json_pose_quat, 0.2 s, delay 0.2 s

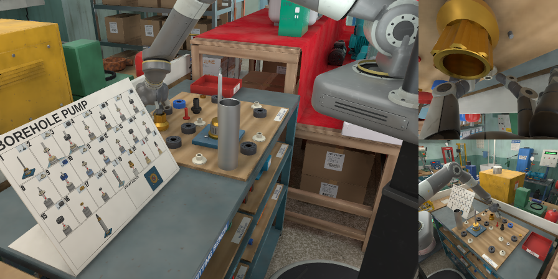R 777 224 40, 52 -17 -84, 38 92 5, 32, tips 0 -29 176, 30 125 157, 0 27 178, -30 125 157. Base. Camera -238 860 546, 65 -60 -47, -68 -73 0
{"arm": {"position": [0.777, 0.224, 0.040], "rotation": [0.283, 0.193, 0.939, -0.032], "gripper": 0.032, "thumb": [0.000, -0.029, 0.176], "index": [0.030, 0.125, 0.157], "middle": [0.000, 0.027, 0.178], "ring": [-0.030, 0.125, 0.157]}, "base": [0.000, 0.000, 0.000]}

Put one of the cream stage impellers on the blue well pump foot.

{"arm": {"position": [0.778, 0.224, 0.040], "gripper": 0.023, "thumb": [0.000, -0.024, 0.176], "index": [0.030, 0.125, 0.156], "middle": [0.000, 0.022, 0.178], "ring": [-0.030, 0.125, 0.156]}}
